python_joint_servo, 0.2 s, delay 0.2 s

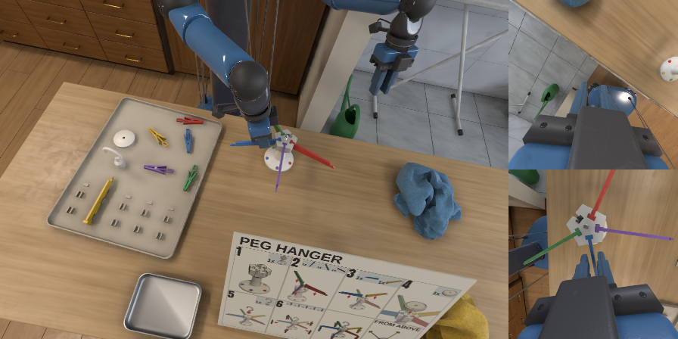R joints -18 10 92 13 -96 -63, 483 -29 933, 3 25 -97, 99 -12 0, 18. L joints 20 -6 122 5 -102 -19, 415 320 992, 25 0 -97, 0 -100 0, 24. Torso joints 806. Camera 852 -205 1556, -41 19 -89, 24 97 9
right.servo_j([-0.320, 0.172, 1.609, 0.228, -1.668, -1.092])
right.gripper.move(0.018)
left.servo_j([0.355, -0.113, 2.126, 0.087, -1.778, -0.331])
left.gripper.move(0.024)
torso.move(0.806)

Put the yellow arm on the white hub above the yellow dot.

right.servo_j([-0.323, 0.173, 1.626, 0.224, -1.685, -1.086])
right.gripper.move(0.022)
